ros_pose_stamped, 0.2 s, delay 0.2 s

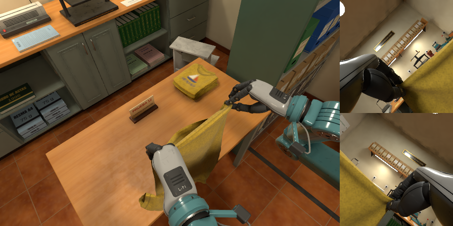R 505 -169 452, 69 20 -69, 69 8 72, 0, tips 16 35 125, 22 49 125, 4 45 124. L 506 82 476, 69 -9 -72, -69 22 -69, 0, tips 15 -37 125, 22 -50 126, 3 -47 126. Base. Camera 329 174 880, 48 -37 -80, -66 -75 -5
right_pose: {position: {x: 0.5047, y: -0.1686, z: 0.4517}, orientation: {x: 0.594, y: 0.703, z: 0.328, w: 0.216}}
right_gripper: {position: 0.0000}
right_thumb: {thumb_x: 0.0156, thumb_y: 0.0348, thumb_z: 0.1246}
right_index: {index_x: 0.0216, index_y: 0.0487, index_z: 0.1252}
right_middle: {middle_x: 0.0044, middle_y: 0.0450, middle_z: 0.1242}
left_pose: {position: {x: 0.5059, y: 0.0815, z: 0.4756}, orientation: {x: -0.565, y: 0.734, z: -0.266, w: 0.267}}
left_gripper: {position: 0.0000}
left_thumb: {thumb_x: 0.0151, thumb_y: -0.0368, thumb_z: 0.1249}
left_index: {index_x: 0.0220, index_y: -0.0503, index_z: 0.1256}
left_middle: {middle_x: 0.0031, middle_y: -0.0473, middle_z: 0.1256}
base: {forward: 0.0000, left: 0.0000, turn_left: 0.000}

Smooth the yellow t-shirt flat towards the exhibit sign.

right_pose: {position: {x: 0.5032, y: -0.2120, z: 0.4251}, orientation: {x: 0.603, y: 0.688, z: 0.358, w: 0.187}}
right_thumb: {thumb_x: 0.0183, thumb_y: 0.0663, thumb_z: 0.1105}
right_index: {index_x: 0.0188, index_y: 0.0282, index_z: 0.1150}
right_middle: {middle_x: 0.0051, middle_y: 0.0372, middle_z: 0.1196}
left_pose: {position: {x: 0.5055, y: 0.0365, z: 0.4701}, orientation: {x: -0.554, y: 0.745, z: -0.234, w: 0.289}}
left_thumb: {thumb_x: 0.0185, thumb_y: -0.0684, thumb_z: 0.1104}
left_index: {index_x: 0.0185, index_y: -0.0301, index_z: 0.1155}
left_middle: {middle_x: 0.0057, middle_y: -0.0363, middle_z: 0.1191}
base: {forward: 0.0001, left: 0.0000, turn_left: 0.000}
